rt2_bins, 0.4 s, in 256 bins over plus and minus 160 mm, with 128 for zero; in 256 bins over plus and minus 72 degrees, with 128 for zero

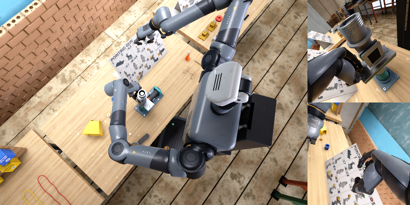R 470 -371 334, 0 0 -100, 94 34 1, 16, tips 17 24 108, 26 68 109, 6 44 75, -13 40 66. L 448 -97 182, -7 5 -100, 60 80 0, 12, tips 18 -32 123, 25 -62 125, 6 -60 124, -14 -43 56. Base. Camera 229 252 1302, 8 -28 -96, -96 -28 0

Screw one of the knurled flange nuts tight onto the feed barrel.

0 128 128 128 128 128 128 214 128 128 128 128 128 128 128 128 128 128 128 128 128 128 127 128 128 128 210 130 149 136 129 115 132 128 118 131 128 128 128 128 128 128
